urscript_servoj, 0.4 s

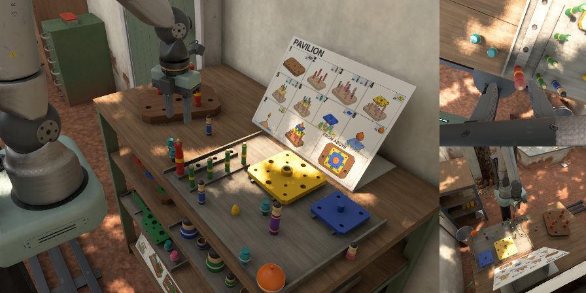R joints -26 2 -30 134 1 44 -30, 366 -19 1045, 0 0 -100, 43 -90 0, 42. Torso joints 572. Base. Camera -2 -743 1533, 46 67 -59, 83 -56 0
servoj([-0.4590, 0.0341, -0.5249, 2.3437, 0.0242, 0.7676, -0.5237])
rq_move(158)
set_torso([0.572])
set_base([0.000, 0.000, 0.0000])

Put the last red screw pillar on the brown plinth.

servoj([-0.3993, 0.0883, -0.5351, 2.4217, 0.0677, 0.6460, -0.8994])
